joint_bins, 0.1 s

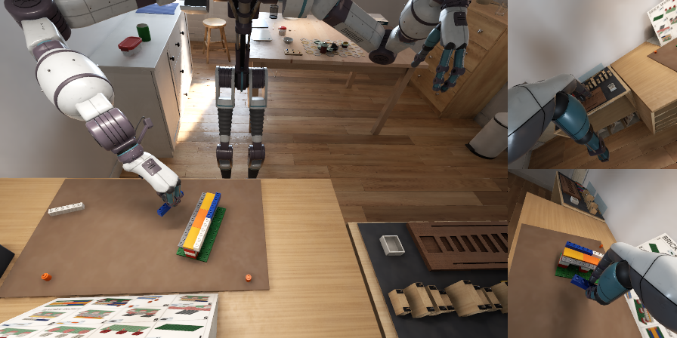R joints 91 58 -96 98 90 -37 -18, 702 -241 119, 2 0 -100, 60 80 1, 2, tips 21 43 153, 24 74 155, 9 55 82. L joints 9 60 45 127 71 -100 14, 455 544 413, 0 0 -100, -100 0 0, 119, tips 21 13 152, 30 -130 154, 6 -130 154. Torso joints 530. Base. Camera 1140 -51 748, -66 9 -74, 6 100 6

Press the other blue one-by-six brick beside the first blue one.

127 122 131 126 137 122 113 1 128 128 128 128 128 128 128 128 128 128 128 128 128 128 128 128 255 128 128 128 128 128 128 128 128 128 128 128 128 128
